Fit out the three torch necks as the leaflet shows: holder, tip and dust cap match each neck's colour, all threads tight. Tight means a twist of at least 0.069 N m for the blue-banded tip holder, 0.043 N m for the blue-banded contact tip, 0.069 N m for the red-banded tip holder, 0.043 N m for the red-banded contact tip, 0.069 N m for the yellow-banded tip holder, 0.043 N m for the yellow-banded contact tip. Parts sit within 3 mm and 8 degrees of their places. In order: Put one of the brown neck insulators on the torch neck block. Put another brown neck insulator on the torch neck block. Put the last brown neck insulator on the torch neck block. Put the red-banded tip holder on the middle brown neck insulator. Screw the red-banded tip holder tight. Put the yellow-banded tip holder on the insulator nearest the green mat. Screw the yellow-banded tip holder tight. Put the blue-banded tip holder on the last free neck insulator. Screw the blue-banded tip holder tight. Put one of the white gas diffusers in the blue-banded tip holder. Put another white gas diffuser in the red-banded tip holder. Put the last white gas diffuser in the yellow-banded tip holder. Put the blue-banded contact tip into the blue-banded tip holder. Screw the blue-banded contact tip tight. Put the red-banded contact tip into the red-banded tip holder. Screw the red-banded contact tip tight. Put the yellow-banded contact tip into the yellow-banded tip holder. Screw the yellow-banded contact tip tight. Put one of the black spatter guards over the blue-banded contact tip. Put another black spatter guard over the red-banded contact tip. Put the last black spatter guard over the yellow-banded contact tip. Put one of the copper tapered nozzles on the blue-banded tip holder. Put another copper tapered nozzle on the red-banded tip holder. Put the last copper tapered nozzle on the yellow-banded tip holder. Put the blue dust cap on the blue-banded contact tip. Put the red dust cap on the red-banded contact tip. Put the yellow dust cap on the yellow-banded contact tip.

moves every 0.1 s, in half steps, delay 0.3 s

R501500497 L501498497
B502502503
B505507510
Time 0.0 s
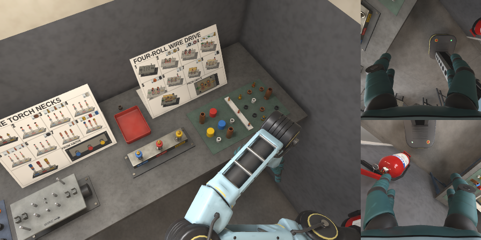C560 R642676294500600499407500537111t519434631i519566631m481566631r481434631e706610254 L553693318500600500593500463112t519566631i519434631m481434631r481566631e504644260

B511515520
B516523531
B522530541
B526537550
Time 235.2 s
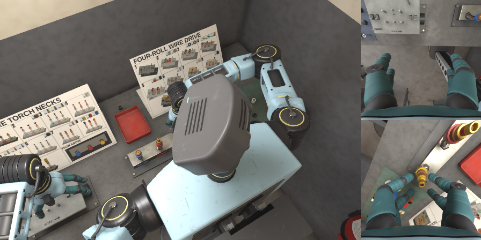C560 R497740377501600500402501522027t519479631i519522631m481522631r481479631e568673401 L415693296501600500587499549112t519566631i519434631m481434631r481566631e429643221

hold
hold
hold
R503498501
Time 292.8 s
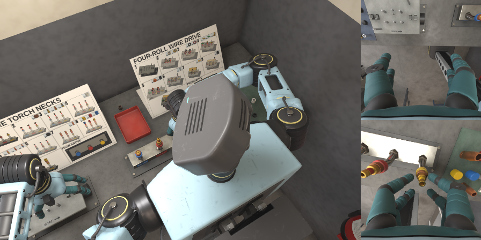C560 R497740369500600500577500564025t519479631i519521631m481521631r481479631e568682399 L415693296501600500587499549112t519566631i519434631m481434631r481566631e429643221

R504482498
R503466497
R504450498
R515436504
R533432511
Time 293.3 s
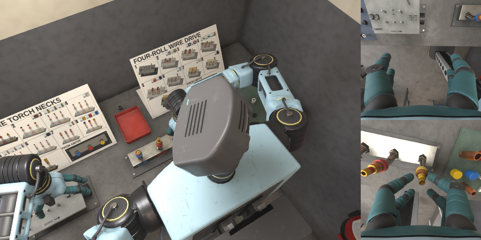C560 R498738369499600500577500564025t519479631i519521631m481521631r481479631e568682399 L415693296501600500587499549112t519566631i519434631m481434631r481566631e429644221

R566452526
R595480537i500499500
R612506547
R618520551t500501500r500501500
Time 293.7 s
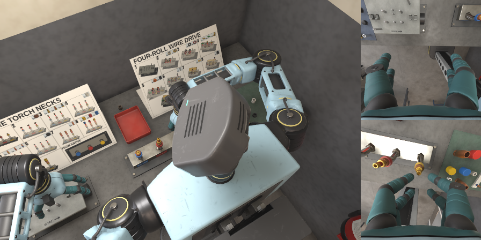C560 R501728370499600500577500564025t519479631i519521631m481521631r481479631e572678400 L415693296501600500587499549112t519566631i519434631m481434631r481566631e429644221

R618528551m500499500
R618530551t500502500i500499500
R620532550t500501500r500501500
R622532549
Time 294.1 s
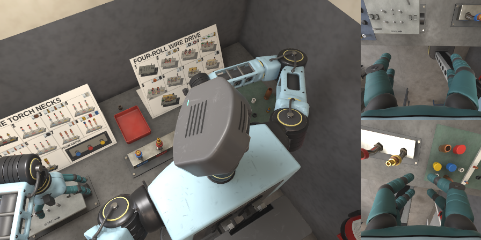C560 R519730378499600500577501564024t519480631i519520631m481521631r481480631e594676396 L415693296501600500587499549112t519566631i519434631m481434631r481566631e429644221

R624530548m500499500
R624528548t500501500i500499500m500499500
R622528549r500501500
R619528548
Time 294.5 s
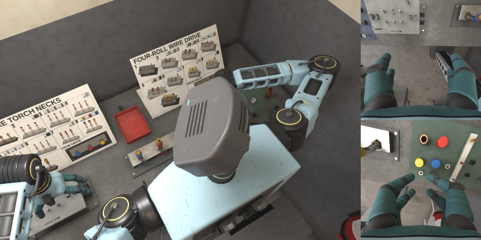C560 R538735386499600500577501564022t519481631i519519631m481520631r481480631e615672384 L415693296501600500587499549112t519566631i519434631m481434631r481566631e429644221

R619528546
R619526546
R619526548
R618524549e530474439
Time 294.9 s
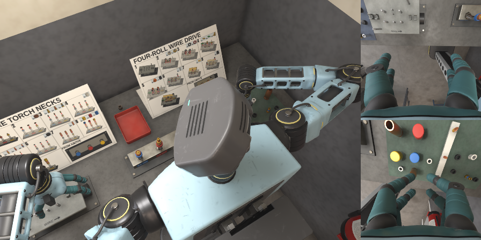C560 R558740394499600500577501564020t519482631i519519631m481519631r481481631e628666369 L415693296501600500587499549112t519566631i519434631m481434631r481566631e429644221

R618526549e524480446
R618526549e517486455
R619528546
R617530542
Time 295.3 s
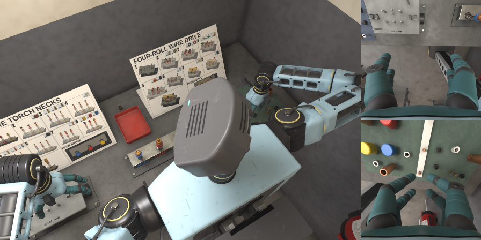C560 R577744402499600500577501564020t519482631i519519631m481519631r481481631e633661359 L415693296501600500587499549112t519566631i519434631m481434631r481566631e429644221

R602542538
R582556532
R552568523502500499500
R528570514
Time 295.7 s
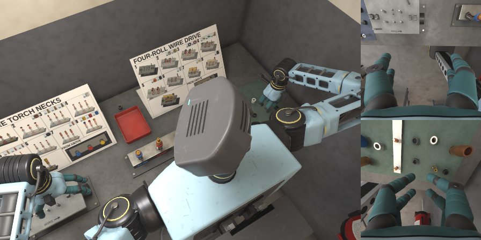C560 R597750410499600500577501564020t519482631i519519631m481519631r481481631e635659354 L416693296500600500587500549112t519566631i519434631m481434631r481566631e429644221

R512560503
R504544500
R501526497
hold
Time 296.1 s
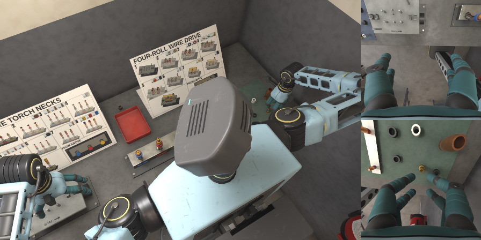C560 R602760413499600500577501564020t519482631i519519631m481519631r481481631e633661358 L416693296500600500587500549112t519566631i519434631m481434631r481566631e429644221

hold
hold
hold
hold
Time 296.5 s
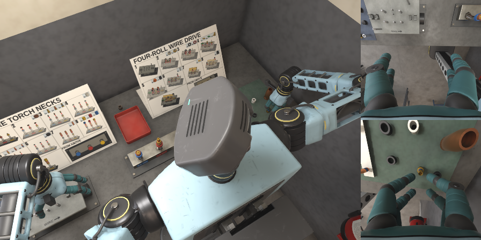C560 R602764413499600500577500564020t519482631i519519631m481519631r481481631e633662360 L415693296500600500587500549112t519566631i519434631m481434631r481566631e429644221

hold
R497498499
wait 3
R497500499
R497504499
R497508499
R497512499
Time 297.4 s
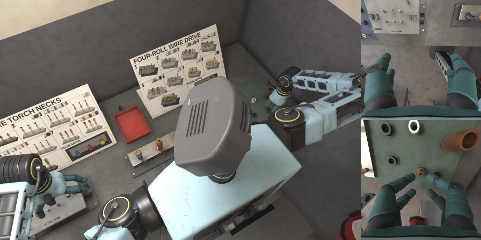C560 R602763413499600500577500564020t519482631i519519631m481519631r481481631e633662360 L415693296500600500587500549112t519566631i519434631m481434631r481566631e429644221

R499512498
R498514496
R499514498
R499514498
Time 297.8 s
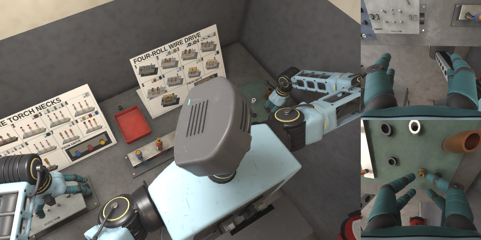C560 R601765413499600500577500564020t519482631i519519631m481519631r481481631e632663361 L415693296500600500587500549112t519566631i519434631m481434631r481566631e429644221

R500514500
R500512500
R500510500
R499508498
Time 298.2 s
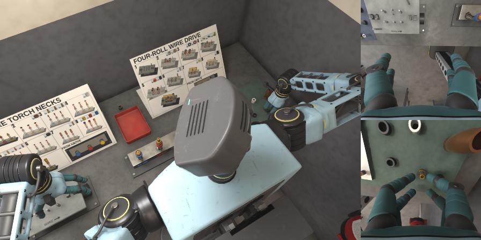C560 R601768413499600500577500564020t519482631i519519631m481519631r481481631e632663362 L415693296500600500587500549112t519566631i519434631m481434631r481566631e429644221

R499506498
hold
hold
hold
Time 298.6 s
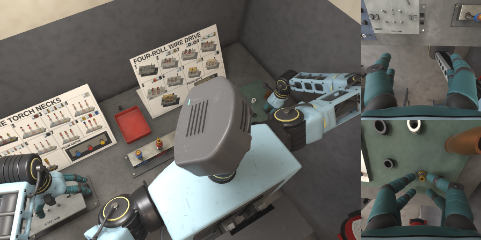C560 R601769413499600500577500564020t519482631i519519631m481519631r481481631e631664363 L415693296500600500587500549112t519566631i519434631m481434631r481566631e429644221

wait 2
R502498499
hold
Rt500506499i500495500m500496500r500504500
R501500497
Rt500505500r500504500
Rt500504500i500495500m500496500r500504500
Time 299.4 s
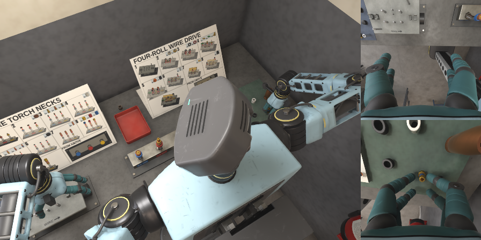C560 R601769413499600500577500564019t519483631i519518631m481519631r481482631e631664363 L415693296500600500587500549112t519566631i519434631m481434631r481566631e429644221

Rt500504500i500495500m500496500r500504500
Rt500505500i500495500m500496500r500504500
Rt500499500i500501500m500496500r500504500
Rm500496500r500504500
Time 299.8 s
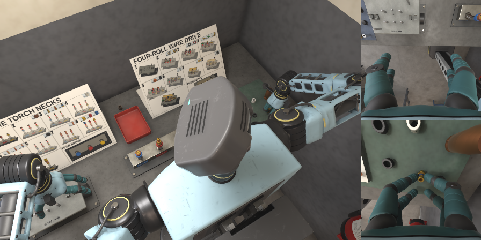C560 R601769412499600500577500564008t519489631i519513632m481513631r481487631e631664363 L415693296500600500587500549112t519566631i519434631m481434631r481566631e429644221

Ri500500499m500496500r500504500
Rm500496500r500504500
Rm500496500r500504500
Rm500496500r500504500
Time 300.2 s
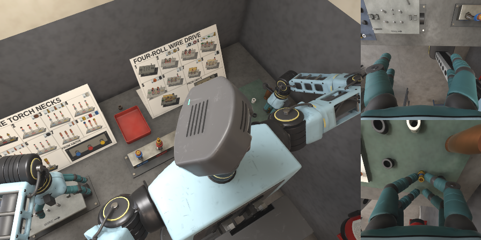C560 R601769412499600500577500564010t519488631i519514632m481509631r481491631e631664363 L415693296500600500587500549112t519566631i519434631m481434631r481566631e429644221

Rt500504499i500494498m500496498r500505498
Rt500510496i500485494m500488493r500513493
Rt500515493i500478489m500480488r500520488
Rt500514493i500478489m500480488r500521488
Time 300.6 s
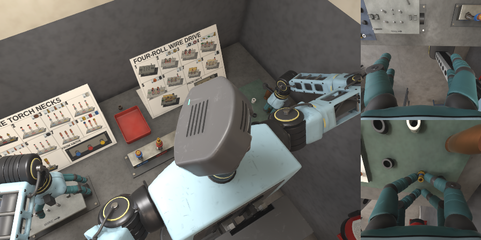C560 R601769412499600500577500564009t519488631i519513631m481507631r481494631e631664363 L415693296500600500587500549112t519566631i519434631m481434631r481566631e429644221

Rr500520488
R500496500
R500490500
R500480500
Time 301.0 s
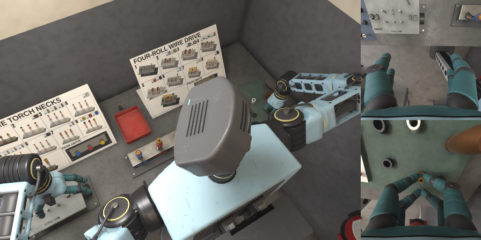C560 R601769412499600500577500564004t519491630i519511630m481506630r481495630e631664363 L415693296500600500587500549112t519566631i519434631m481434631r481566631e429644221

R502466499t500510496i500482492m500483492r500516491
R502448499500492500500t500506498i500488495m500490495r500510495
R501430497500478500500t500504498i500490496m500492496r500508496e516484462
R497414497500462500500t500506498i500489496m500491496r500509496
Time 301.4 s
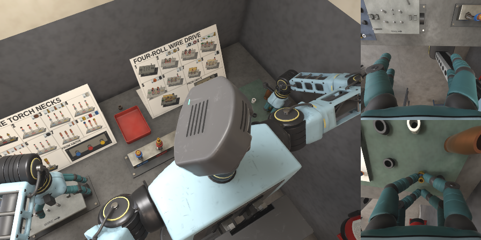C560 R601767413499600500577500564004t519491630i519511630m481506630r481495630e632663362 L415693296500600500587500549112t519566631i519434631m481434631r481566631e429644221

R489398494500454500500t500508497i500487494m500488494r500512494
R470398487500450500500t500509496i500485493m500486493r500514493
R446412476500450500500t500511495i500483492m500484492r500516491
R419432466500450500500t500512495i500481491m500482491r500518490
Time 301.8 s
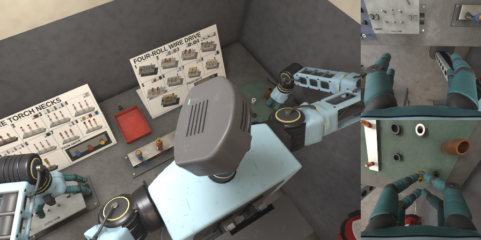C560 R601754412499600501566500575005t519490630i519511631m481506630r481495630e634660355 L416693296500600500587500549112t519566631i519434631m481434631r481566631e429644221

R402450460498448501500t500513494i500479489m500480489r500520488
R394462457498448501500
R390472454498448501500
R389474453500450500500
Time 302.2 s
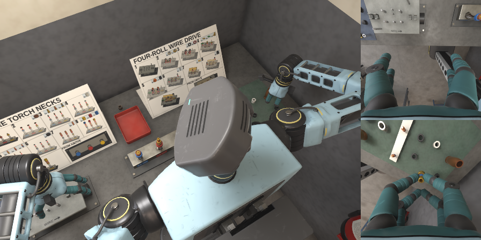C560 R588741407499600501539500592004t519491630i519511630m481505630r481495630e635658352 L415693296500600500587500549112t519566631i519434631m481434631r481566631e429644221

R389474453500450500500
R389472453500450500500
R388472453498450501500
R386472454498450501500
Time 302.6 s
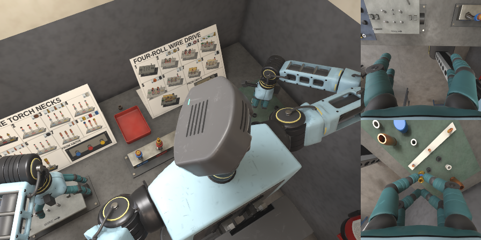C560 R571737400500600501512499599004t519491630i519511630m481505630r481495630e633660359 L415693296500600500587500549112t519566631i519434631m481434631r481566631e429644221

R386474454498450501500
R387474456500450500500t500510496i500482491m500484491r500517491
R388474455500450500500t500506498i500488495m500490495r500510495
R390474454501450502500t500504498i500491496m500492496r500508496e412532587
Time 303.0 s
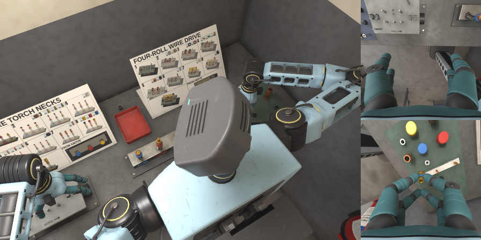C560 R555733394500600500487500599004t519491630i519511630m481505630r481495630e627665371 L415693296500600500587500549112t519566631i519434631m481434631r481566631e429644221

R389472453501450502500
R389472453501450502500t500505498
R388470453498450501500t500507497i500489495m500489495r500511495
R388472455498450501500t500508497i500487495m500488494r500512494
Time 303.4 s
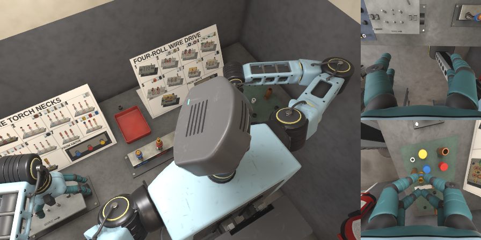C560 R536729387500600500460500592005t519490630i519511630m481506630r481494630e613671386 L415693296500600500587500549112t519566631i519434631m481434631r481566631e429644221

R388474453498450501500t500509497m500487494r500513494
R389478453501450502500i500485494m500486493r500514493
R391484450501450502500t500510496i500484493r500515492
R389490453501450502500t499511495i500482491m500483491r500517491
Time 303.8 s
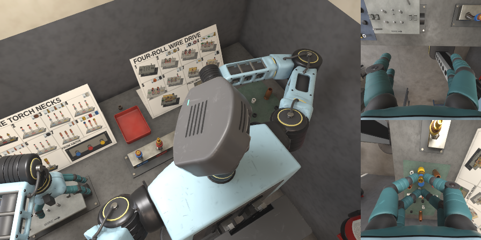C560 R518724380500600500436501577005t519490630i519511630m481506630r481495630e592674397 L415693296500600500587500549112t519566631i519434631m481434631r481566631e429644221

R390496454501450502500t499513494i500480490m500481490r500519489
R388498455501450502500i500479489m500480489r500520488
R387500456501450502500t500513494
R388502453499450503500m500481489
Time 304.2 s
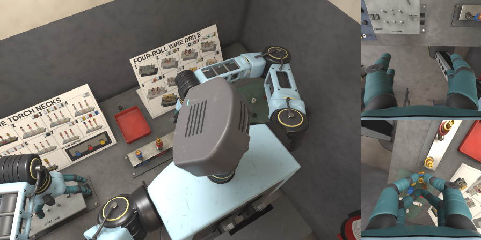C560 R500722372501600500418501557004t518490630i519511631m481505630r481495630e570676401 L415693296500600500587500549112t519566631i519434631m481434631r481566631e429644221

R387502451499450503500
R389504453499450503500
R390504454501450502500
R396510456502450504500
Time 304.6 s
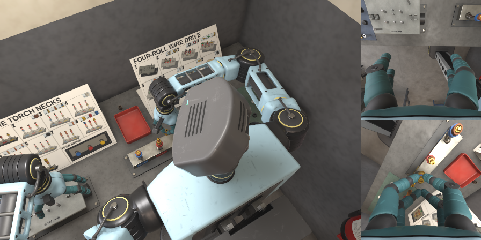C560 R481723365501600500405501532003t518491630i519511630m481505630r481495630e550675398 L415693296500600500587500549112t519566631i519434631m481434631r481566631e429644221

R403516459500450504500
R423528468500458504500
R448540481499472503500
R473544492
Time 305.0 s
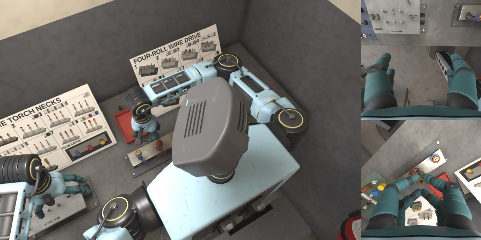C560 R464724358501600500400501504003t518491630i519511630m481505630r481495630e532674390 L415693296500600500587500549112t519566631i519434631m481434631r481566631e429644221

R490538498
R498526501
Rt500510496i500482491m500484491r500517491
Rt500506498i500489495m500490495r500510495
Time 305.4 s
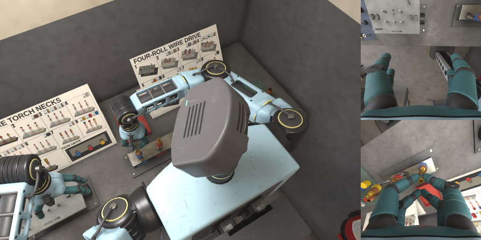C560 R457730355501600500400501492003t518491630i519511630m481505630r481495630e527676386 L415693296501600500587500549112t519566631i519434631m481434631r481566631e429644221

R502500499501500502500t500504498i500491496m500492496r500508496
hold
Rt500505498
hold
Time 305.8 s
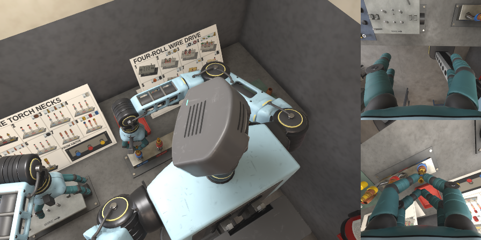C560 R456732355500600500400500492004t518490631i519511630m481506630r481494630e527677385 L415693296501600500587499549112t519566631i519434631m481434631r481566631e429644221

hold
hold
hold
R506500499
